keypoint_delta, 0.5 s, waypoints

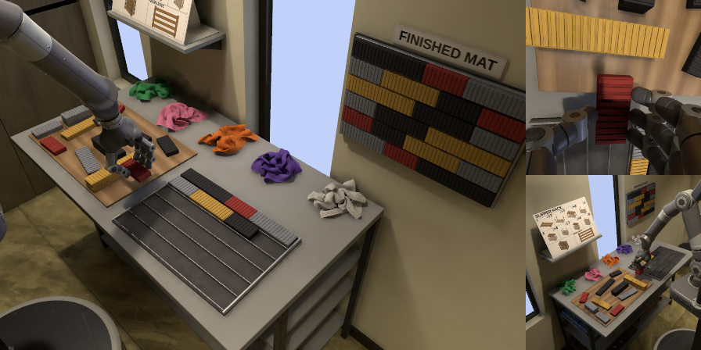R -387 853 1001, 11 98 14, 64 -17 75, 38, tips 0 -32 175, 30 30 178, 0 30 178, -30 30 178. Base. Camera 955, 0 66 75, 100 -1 0

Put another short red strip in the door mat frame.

R664501397518496520498497497t500518494i500489497m500489498r500489497 B500500500
